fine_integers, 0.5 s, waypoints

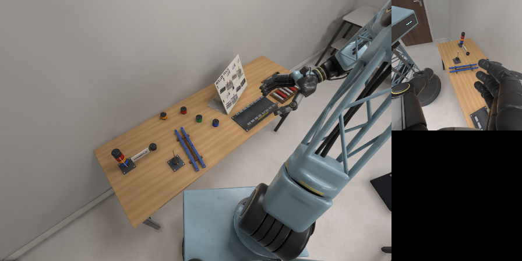R 530 -166 1334, -11 83 -55, 98 18 6, 100, tips 0 -67 176, 30 56 178, 0 56 178, -30 56 178. Base. Camera 11 199 1894, 55 -3 -83, -6 -100 0
53049,-16551,133376,-14357,-17724,-8447,10006,0,-6688,17586,3034,5648,17794,0,5647,17794,-3034,5647,17794,0,0,0

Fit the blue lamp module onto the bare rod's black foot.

56623,-13085,124463,-10435,-23940,-3353,7219,0,-4960,17594,3034,4487,17795,0,4487,17795,-3034,4486,17795,0,0,0
